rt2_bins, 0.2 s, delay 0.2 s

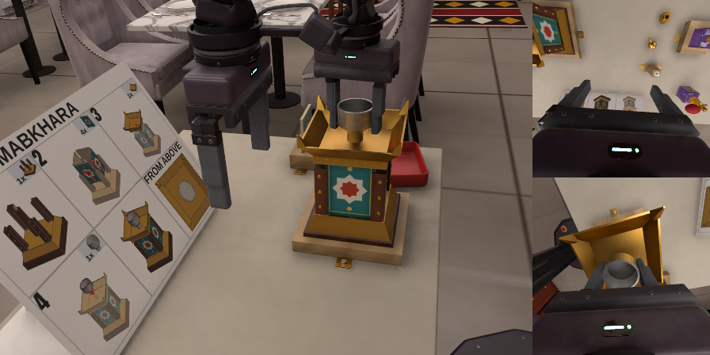R 419 76 956, -1 2 -100, 99 -14 -1, 53. L 495 332 1021, 0 0 -100, 0 100 0, 110. Camera 296 763 1296, 31 -79 -53, -94 -32 -8

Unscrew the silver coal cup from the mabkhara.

0 128 128 128 128 128 189 147 128 128 128 128 128 128 0
